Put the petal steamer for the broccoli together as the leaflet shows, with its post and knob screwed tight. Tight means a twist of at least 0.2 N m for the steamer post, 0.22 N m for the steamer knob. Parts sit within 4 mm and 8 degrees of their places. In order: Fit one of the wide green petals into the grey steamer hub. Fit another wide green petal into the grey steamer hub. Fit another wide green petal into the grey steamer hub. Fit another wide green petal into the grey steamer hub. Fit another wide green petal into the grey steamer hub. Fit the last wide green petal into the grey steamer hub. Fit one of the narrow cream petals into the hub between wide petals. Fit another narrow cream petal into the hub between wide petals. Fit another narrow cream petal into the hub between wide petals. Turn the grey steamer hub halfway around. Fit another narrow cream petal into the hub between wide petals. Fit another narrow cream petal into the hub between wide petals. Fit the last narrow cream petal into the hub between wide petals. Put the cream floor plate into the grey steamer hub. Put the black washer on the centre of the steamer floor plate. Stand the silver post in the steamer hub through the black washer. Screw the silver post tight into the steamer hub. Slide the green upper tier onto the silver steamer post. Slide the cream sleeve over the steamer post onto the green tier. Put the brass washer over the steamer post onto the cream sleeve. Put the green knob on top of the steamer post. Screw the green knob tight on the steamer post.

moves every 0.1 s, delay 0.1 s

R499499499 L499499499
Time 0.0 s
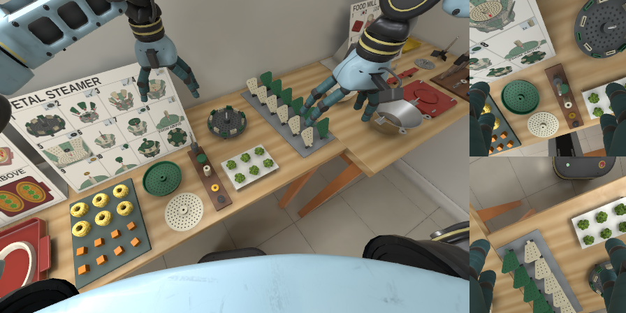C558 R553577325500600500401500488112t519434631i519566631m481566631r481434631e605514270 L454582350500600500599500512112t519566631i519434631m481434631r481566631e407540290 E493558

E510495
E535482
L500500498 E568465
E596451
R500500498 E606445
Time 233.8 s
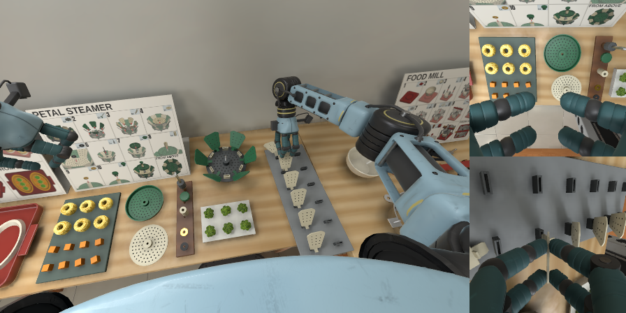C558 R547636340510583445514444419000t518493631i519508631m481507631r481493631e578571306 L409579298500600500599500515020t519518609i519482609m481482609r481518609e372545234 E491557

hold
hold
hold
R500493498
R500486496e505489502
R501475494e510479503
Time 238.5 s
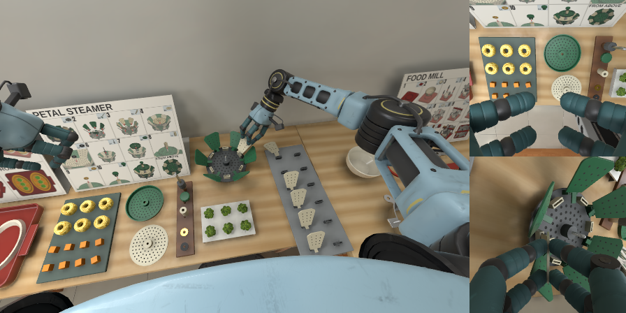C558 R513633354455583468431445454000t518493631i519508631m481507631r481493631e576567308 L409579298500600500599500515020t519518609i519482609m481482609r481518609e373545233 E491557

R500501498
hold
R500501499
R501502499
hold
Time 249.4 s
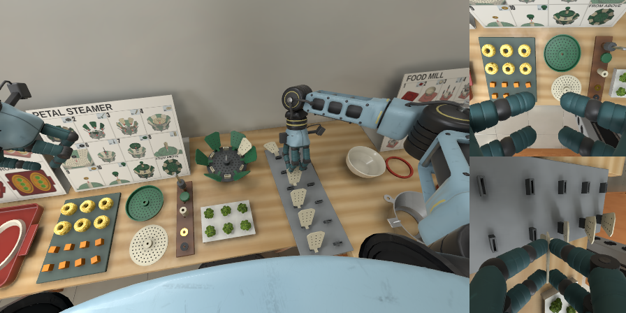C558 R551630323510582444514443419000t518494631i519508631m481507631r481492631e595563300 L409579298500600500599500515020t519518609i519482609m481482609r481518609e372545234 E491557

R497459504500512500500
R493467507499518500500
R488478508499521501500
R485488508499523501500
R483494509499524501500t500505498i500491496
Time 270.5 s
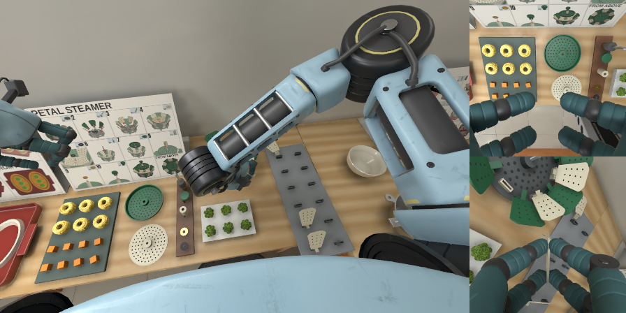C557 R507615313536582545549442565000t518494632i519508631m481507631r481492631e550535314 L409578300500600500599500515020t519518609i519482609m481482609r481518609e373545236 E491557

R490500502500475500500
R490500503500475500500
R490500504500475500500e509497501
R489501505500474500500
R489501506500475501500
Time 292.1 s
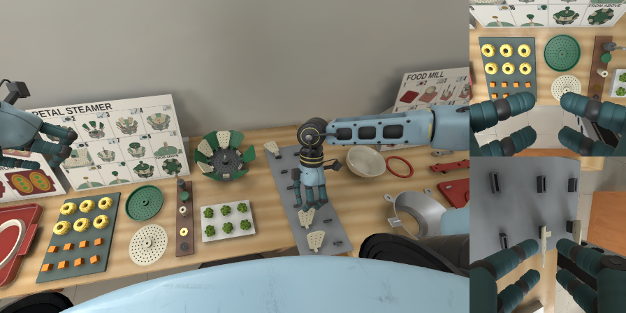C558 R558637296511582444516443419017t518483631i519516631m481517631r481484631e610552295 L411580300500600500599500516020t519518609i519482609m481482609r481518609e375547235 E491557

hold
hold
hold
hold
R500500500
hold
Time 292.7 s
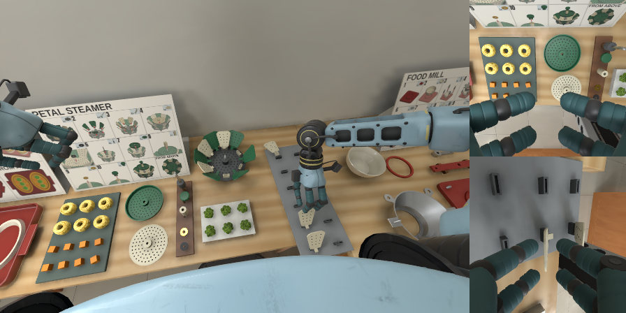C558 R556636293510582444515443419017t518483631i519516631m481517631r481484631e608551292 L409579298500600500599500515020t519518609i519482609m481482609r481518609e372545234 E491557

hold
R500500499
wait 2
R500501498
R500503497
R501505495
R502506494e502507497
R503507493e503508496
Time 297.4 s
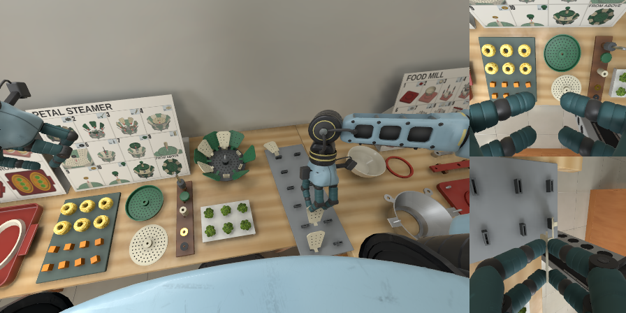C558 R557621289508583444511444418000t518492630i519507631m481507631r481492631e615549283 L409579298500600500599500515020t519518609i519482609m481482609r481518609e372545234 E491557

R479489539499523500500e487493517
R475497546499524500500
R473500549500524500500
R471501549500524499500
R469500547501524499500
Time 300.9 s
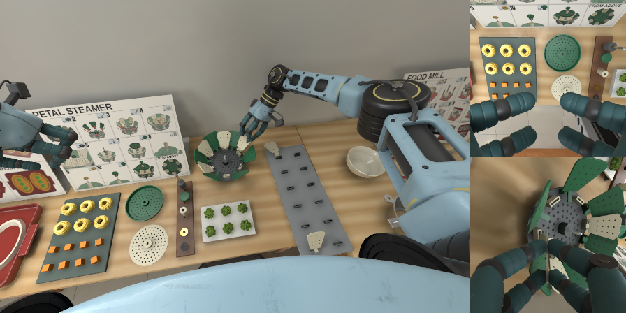C558 R512631356454582466432443454000t518492630i519507631m481507631r481492631e572559311 L409579298500600500599500515020t519518609i519482609m481482609r481518609e373545234 E491557

R499503496
hold
R501500498
hold
hold
R501499499
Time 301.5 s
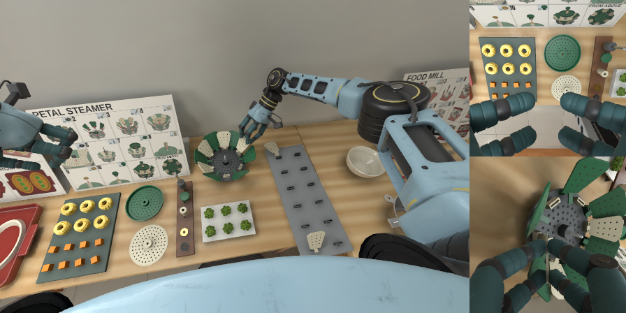C558 R512632355454582466432443454000t518492630i519507631m481507631r481492631e572560311 L409579298500600500599500515020t519518609i519482609m481482609r481518609e373545234 E491557

hold
hold
R502500500
hold
R502500500
hold
R501500499
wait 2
R501501499
R501502498
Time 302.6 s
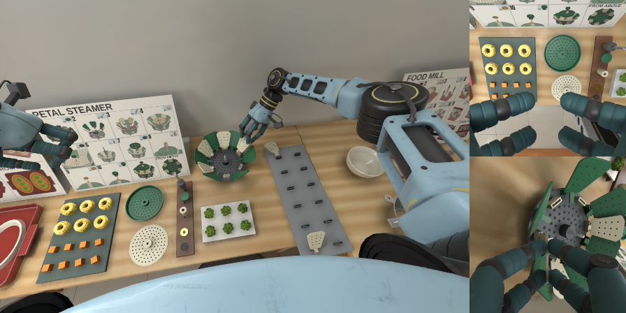C558 R512632355454582466432443454000t518492630i519507631m481507631r481492631e572560311 L409579298500600500599500515020t519518609i519482609m481482609r481518609e373545234 E491557

R500502498
R500502498
R500502498
R500502498
R501502498
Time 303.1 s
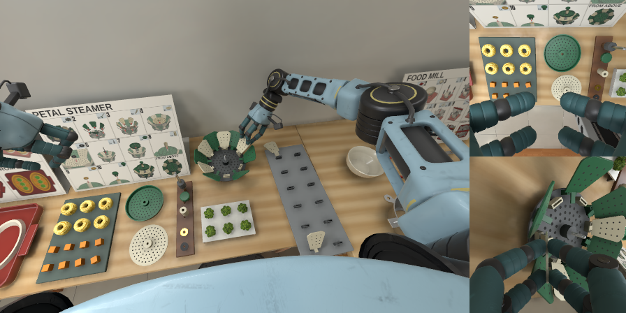C558 R512634355454582466432443454000t518492630i519507631m481507631r481492631e572561311 L409579298500600500599500515020t519518609i519482609m481482609r481518609e373545234 E491557

R501502498
hold
hold
hold
R500501499
hold
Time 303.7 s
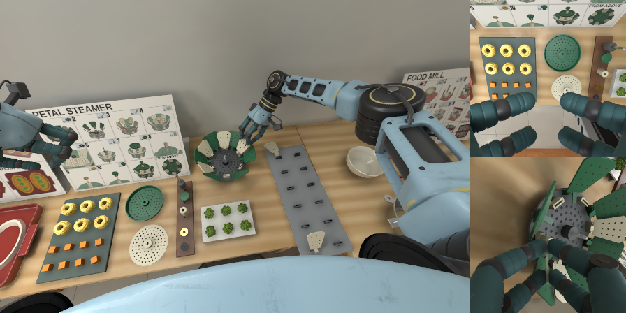C558 R512634355454582466432443454000t518492630i519507631m481507631r481492631e572561311 L409579298500600500599500515020t519518609i519482609m481482609r481518609e373545234 E491557

R500501499
Rt500503499i500494498m500494498r500507497
Rt500501500i500498499m500498499r500503499
R501498498t500499500i500501500m500501500r500499500
R501497499t500497500i500503500m500503500r500497500
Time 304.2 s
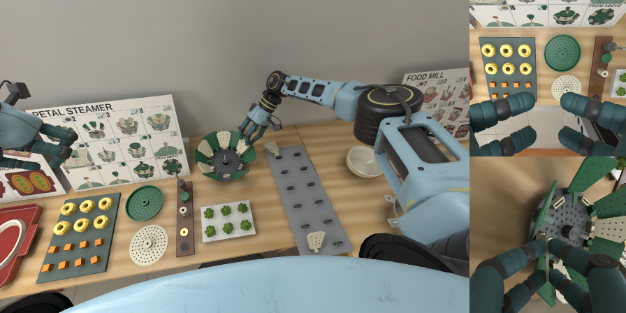C558 R511635355454582466432443454000t518491631i519508631m481508632r481492631e571561311 L409579298500600500599500515020t519518609i519482609m481482609r481518609e373545234 E491557

R501495499t500499500i500500499m500500499r500499500
R502494500t500498500i500502500m500502500r500498500
R503494500t500497500i500505500m500506500r500495500
hold
hold
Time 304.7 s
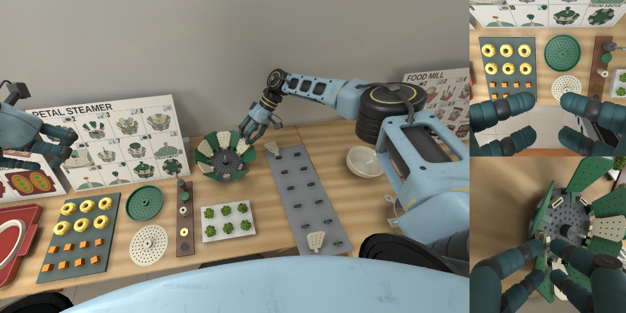C558 R512633355454582466432443454007t518488631i519511631m481511631r481488632e572561311 L409579298500600500599500515020t519518609i519482609m481482609r481518609e373545234 E491557

hold
Ri500501500
Rt500499501
hold
R501499499t500499500
R501498499
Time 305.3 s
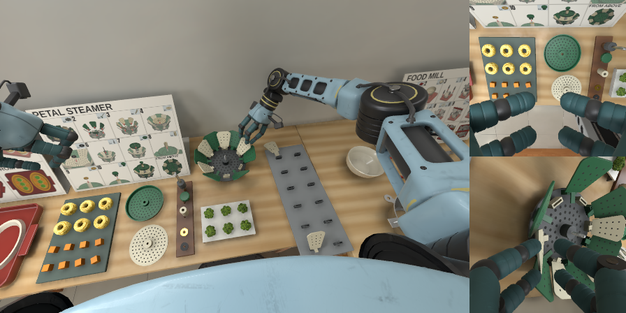C558 R512633355454582466432443454012t518486631i519514631m481515631r481485631e572560311 L409579298500600500599500515020t519518609i519482609m481482609r481518609e373545234 E491557

R502497500
R502495500
R503494501
R503492501
R504491497
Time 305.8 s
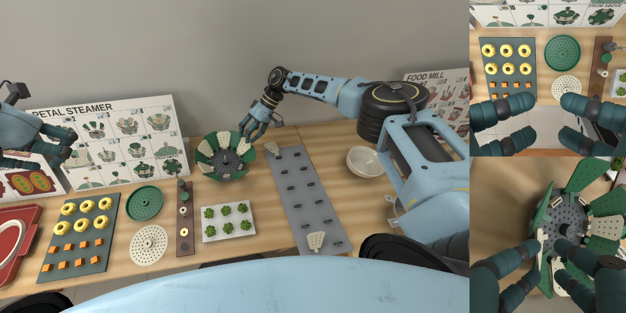C558 R513632356454582466432443454012t518486631i519514631m481515631r481485631e572560311 L409579298500600500599500515020t519518609i519482609m481482609r481518609e373545234 E491557

R505488488
R510488475500498500500
R518491462500495500500
R526495452500490500500t500498500i500503500m500502499r500498499
R531498447500485501500
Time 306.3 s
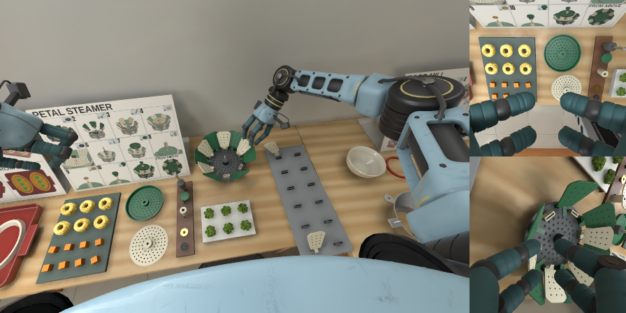C558 R516628348456583465433444452012t518486631i519514631m481515631r481485631e581556309 L409579298500600500599500515020t519518609i519482609m481482609r481518609e373545233 E491557

R533498446500480501500m500502500r500498500e534490484
R533498446499477500500r500499500
R534498446499475500500
R534500444499474500500
R534499444499474500500
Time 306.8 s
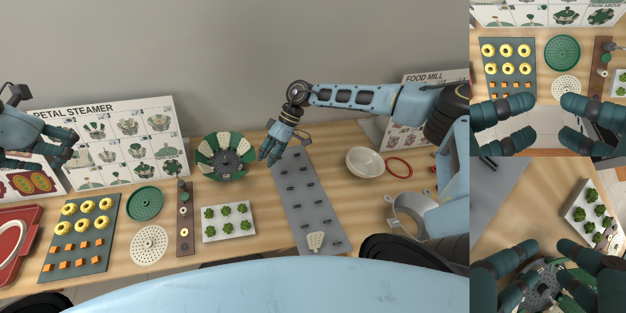C558 R529628326466583455449444435017t518484631i519517631m481517631r481483631e596552301 L409580298500600500599500515020t519518609i519482609m481482609r481518609e372545234 E491557

R533498446499474500500
R532497447499474500500
R532498447499473500500
R531498447499473500500
R530500447499474500500
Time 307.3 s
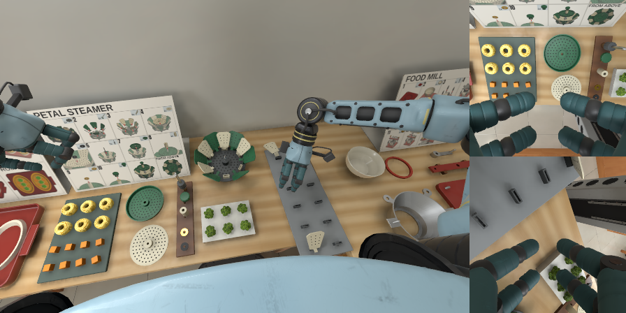C558 R542627305484583446476444421017t518484631i519517631m481517631r481483631e606551293 L409580298500600500599500515020t519518609i519482609m481482609r481518609e372545234 E491557

R530500447499474500500
R530501448499474500500
R528506451499475500500
R526515454499478500500
R520523463499483500500
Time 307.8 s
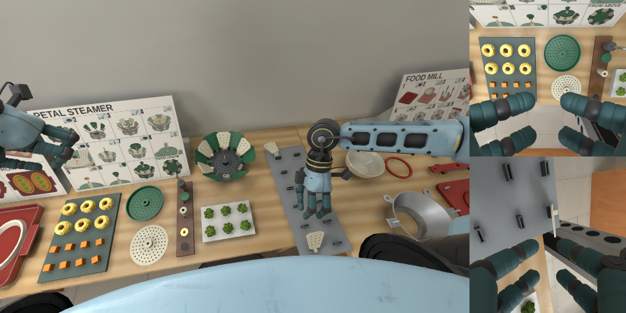C558 R554628284503583444505444417017t518484631i519517631m481517631r481483631e614552283 L409580298500600500599500515020t519518609i519482609m481482609r481518609e372545234 E491557

R513529477
R507525489500495500500
R503517496
R501507498
hold
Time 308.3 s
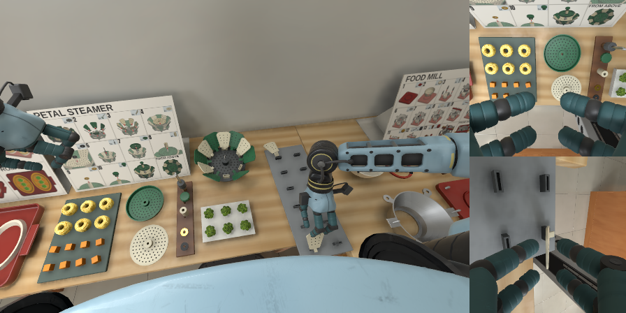C558 R559638277510582444515443419017t518484631i519517631m481517631r481483631e615555282 L409580298500600500599500515020t519518609i519482609m481482609r481518609e372545234 E491557

hold
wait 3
R500500500
hold
R500500500
hold
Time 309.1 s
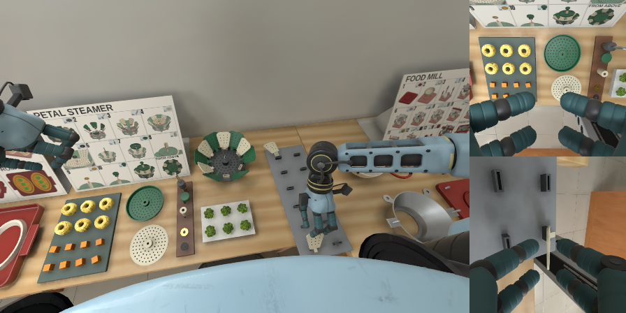C558 R558638277510582444515443419017t518484631i519517631m481517631r481483631e615555282 L409580298500600500599500515020t519518609i519482609m481482609r481518609e372545234 E491557

hold
R501501498
R502501496
R504503494
R504504492500500499500
R504506492
R502507493
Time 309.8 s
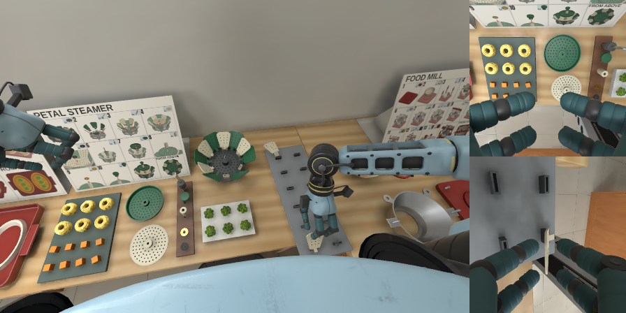C558 R559639275510582444514443419017t518484631i519517631m481517631r481483631e615555281 L409580298500600500599500515020t519518609i519482609m481482609r481518609e372545234 E491557

R502507494
R501506495
hold
hold
hold
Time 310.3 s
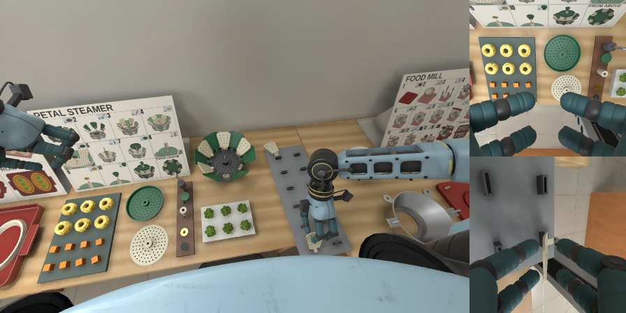C558 R560641273511582444514443419017t518484631i519517631m481517631r481483631e615556281 L409580298500600500599500515020t519518609i519482609m481482609r481518609e372545234 E491557

hold
Rt500504500i500495500m500495500r500505500
hold
Rt500504500i500495500m500494500
Rt500504500i500495500m500494500r500505500
Rt500504500i500495500m500494500r500505500
Rt500504500i500495500m500494500
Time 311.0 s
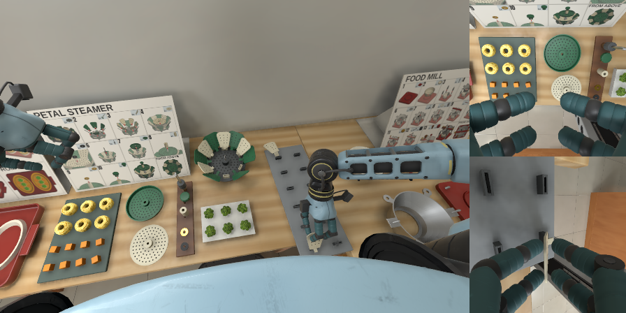C558 R560641273511582444514443419006t518489631i519511631m481510631r481489631e615556281 L409580298500600500599500515020t519518609i519482609m481482609r481518609e372545234 E491557

Rt500504500i500495500m500495500r500505500
Rt500504500i500495500m500499500r500501500
Rt500502499i500496498m500496498r500504498
Rt500504498i500492496m500490495r500508496
R500499499t500504497i500492495r500509496
R500497499m500491496
R500493499i500493497r500508497
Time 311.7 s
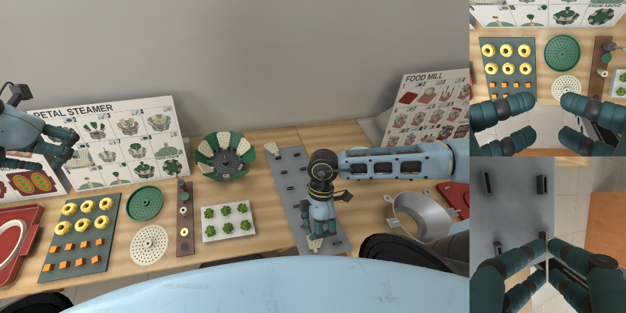C558 R560641273511582444514443419000t518492631i519507631m481507631r481492631e615556281 L409580298500600500599500515020t519518609i519482609m481482609r481518609e372545234 E491557

R499490498
R499489498
R500489498
R500490499
R500491499
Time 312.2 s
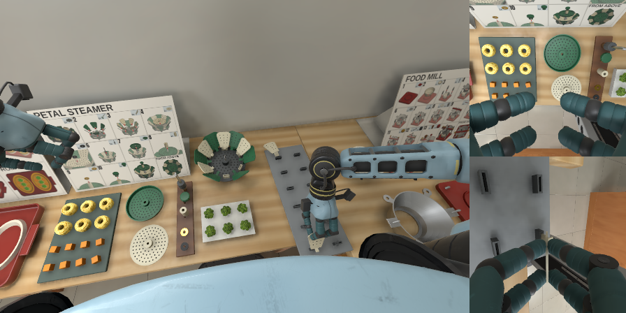C558 R559638273511582444514443419000t518492630i519507631m481507631r481492631e616555280 L409580298500600500599500515020t519518609i519482609m481482609r481518609e372545234 E491557

R500493499
hold
hold
hold
hold
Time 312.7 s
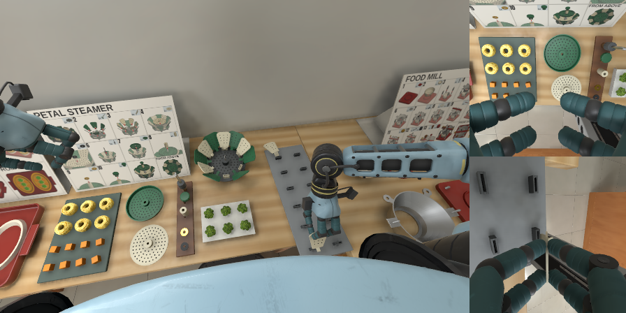C558 R559635273511582444514443419000t518492630i519507631m481507631r481492631e617555279 L409580298500600500599500515020t519518609i519482609m481482609r481518609e372545234 E491557

hold
Re502508495
Re503514491
Re504517488
Re503516489
Re503516489
Re503516489
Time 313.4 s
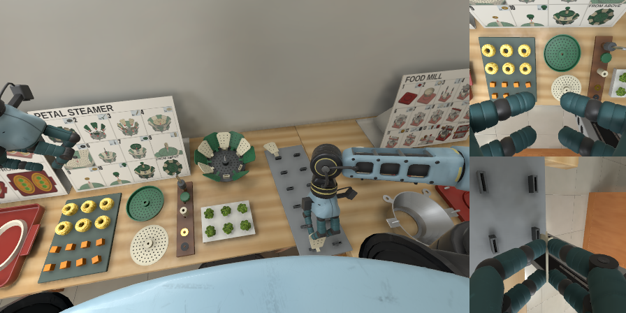C558 R559636273511582444514443419000t518492630i519507631m481507631r481492631e618560276 L409580298500600500599500515020t519518609i519482609m481482609r481518609e372545234 E491557

Re502516489
Re501515489
Re501516489
R501499499e500515489
R501495499e501510492
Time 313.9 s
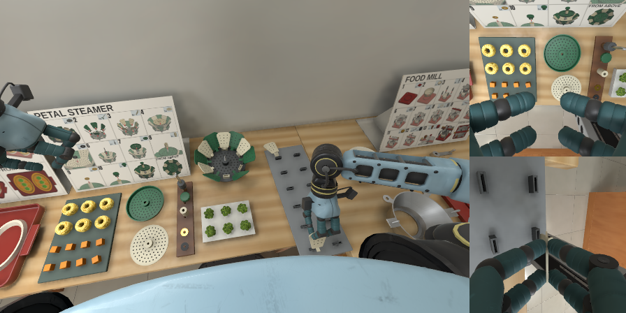C558 R559636273511582444514443419000t518492630i519507631m481507631r481492631e618566271 L409580298500600500599500515020t519518609i519482609m481482609r481518609e372545234 E491557

R501488499
R501478499
R500468500
R497461506500505500500
R493459514499511500500
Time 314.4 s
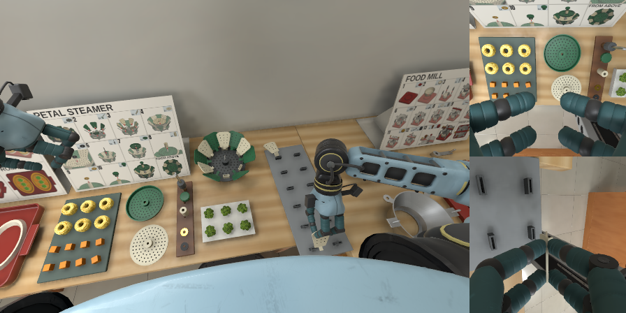C558 R560629273510583445514444419000t518492630i519507631m481507631r481492631e620566269 L409580298500600500599500515020t519518609i519482609m481482609r481518609e372545234 E491557

R487466523499518500500
R483476530499522500500
R480487534499524500500
R479494535499525501500
R479497535500525501500
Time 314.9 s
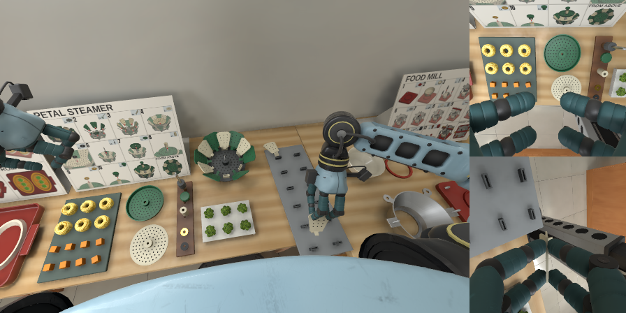C558 R554617283498582443495443418000t518492630i519507631m481507631r481492631e619564272 L409580298500600500599500515020t519518609i519482609m481482609r481518609e372545234 E491557

R479498535500525500500
R478499535500525500500
R478499535500525500500
R478499535501525500500
R478499534501525500500
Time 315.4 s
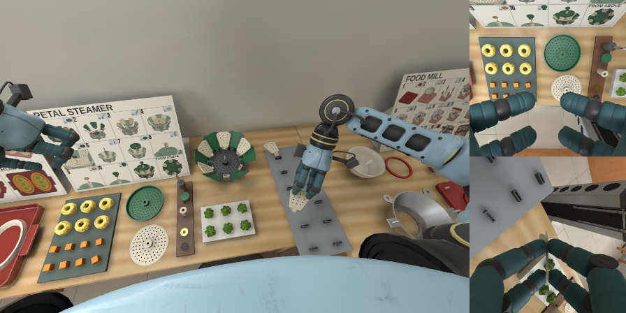C558 R545616297478582446468442425000t518492630i519507631m481507631r481492631e615569277 L409580298500600500599500515020t519518609i519482609m481482609r481518609e372545234 E491557

R479499532501526500500t500503499r500509496
R479499529501526500500
R479499527501526500500
R478500526501525500500
R478501526500525501500
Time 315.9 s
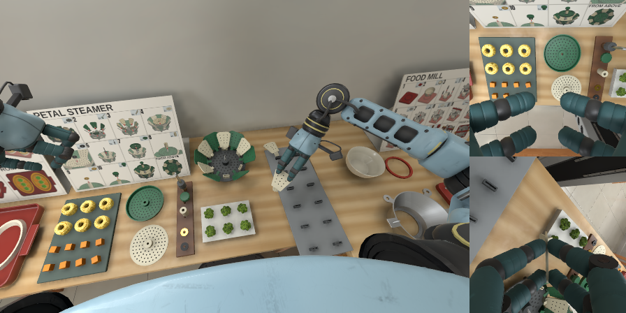C558 R536616311462582457443443441000t518492630i519507631m481507631r481492631e612571280 L409580298500600500599500515020t519518609i519482609m481482609r481518609e372545234 E491557

R479501525500525501500
R480500524501525501500
R481499523501526500500
R481499521501526500500
R480499520501526500500
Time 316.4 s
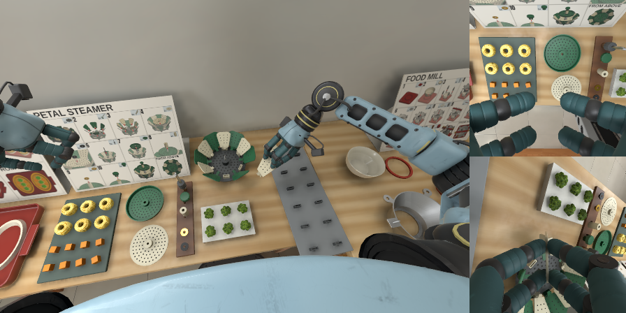C558 R527616323448582475425443467000t518492630i519507631m481507631r481492631e609574283 L409580298500600500599500515020t519518609i519482609m481482609r481518609e372545234 E491557

R480499518501525500500
R481499517501525500500
R482499514500525500500
R484500511500525501500
R486500507500525501500
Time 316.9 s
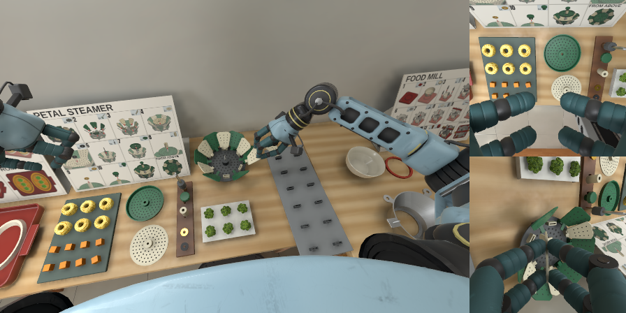C558 R519616330444582492418443492000t518492630i519506631m481507631r481492631e608575284 L409580298500600500599500515020t519518609i519482609m481482609r481518609e372545234 E491557

R489500503501525501500
R492500499501525500500
R494500495501524500500
R493506492501521500500e493531483
R496513493501518501500e480559471
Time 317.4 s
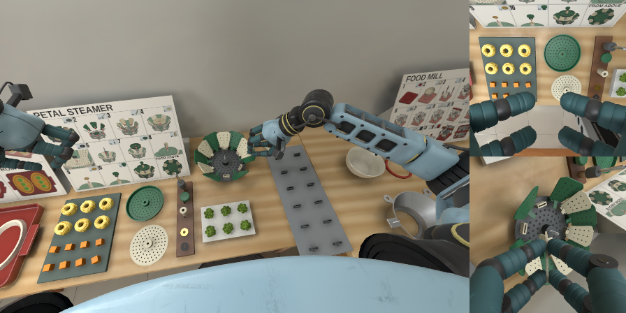C558 R515616332444582512420443520000t518492630i519506631m481507631r481492631e609575282 L409580298500600500599500515020t519518609i519482609m481482609r481518609e372545234 E491557

R500523495500516501500e471571461
R504531498499512500500e475556464
R504534498
R502532498
R501525497
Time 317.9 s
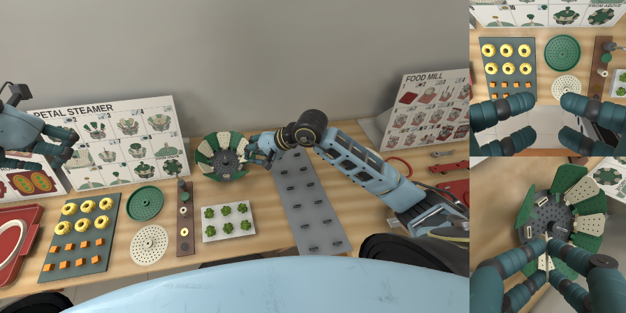C558 R514625331447582523427442536000t518492630i519506631m481507631r481492631e601596271 L409580298500600500599500515020t519518609i519482609m481482609r481518609e372545234 E491557

hold
R501506498
hold
hold
hold
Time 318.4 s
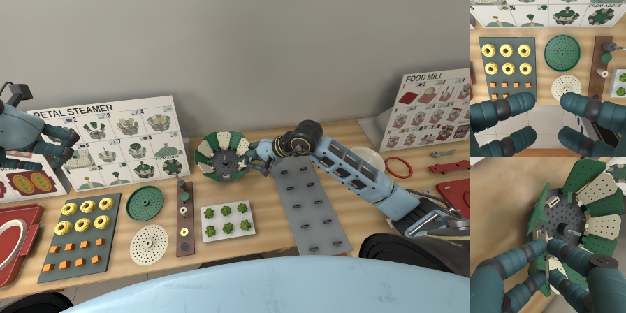C558 R514631330448582523426443536000t518492630i519506631m481507631r481492631e600598268 L409580298500600500599500515020t519518609i519482609m481482609r481518609e372545234 E491557

R500502499
R500504500
R499505500
R499504500
hold
R500501499
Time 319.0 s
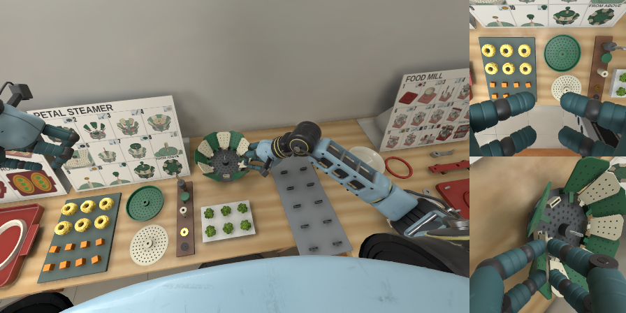C558 R514633331448582523426443536000t518492630i519506631m481507631r481492631e600598268 L409580298500600500599500515020t519518609i519482609m481482609r481518609e372545234 E491557

hold
hold
hold
hold
R501499499
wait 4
R500500500
R500501500
R500502500
hold
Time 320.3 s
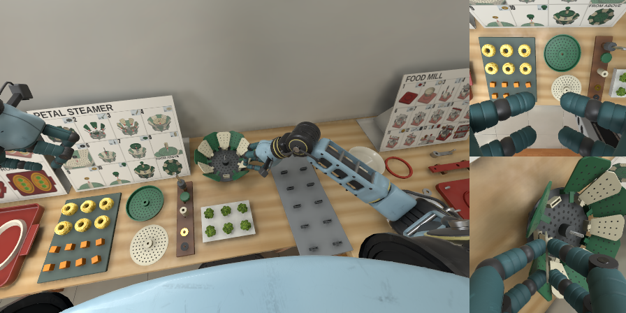C558 R513633331448582523426443536000t518492630i519506631m481507631r481492631e599598268 L409580298500600500599500515020t519518609i519482609m481482609r481518609e372545234 E491557

R500502499
R500502499
hold
hold
hold
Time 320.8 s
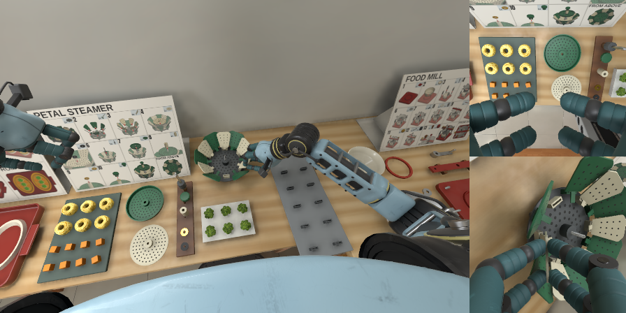C558 R513634331448582523426443536000t518492630i519506631m481507631r481492631e599599268 L409580298500600500599500515020t519518609i519482609m481482609r481518609e372545234 E491557

R500502499
R500503499
hold
Rt500503499i500496498m500494497r500507497
Rt500501500i500499499m500498499r500502499
R501499500t500499500i500501500m500501500r500499500
